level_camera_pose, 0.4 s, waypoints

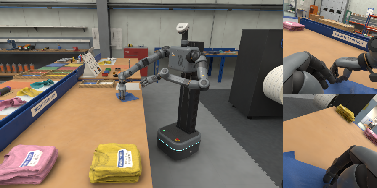R -158 590 1478, 0 99 -14, 1 -14 -99, 1, tips 17 41 122, 25 59 124, 6 60 125, -14 58 121. L 21 464 1535, -65 64 41, 59 8 80, 31, tips 17 -23 124, 26 -71 125, 6 -71 125, -15 -71 121. Base. Camera 606, 0 35 94, 100 -1 0
R461648620500599486501486401001t500500500i500500500m500500500r500500500 L505616634435564541559508580031t500500500i500500500m500500500r500500500 B500500500

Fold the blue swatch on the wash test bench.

R461648619500599483501483401000t500501501i499494500m500493500r500493500
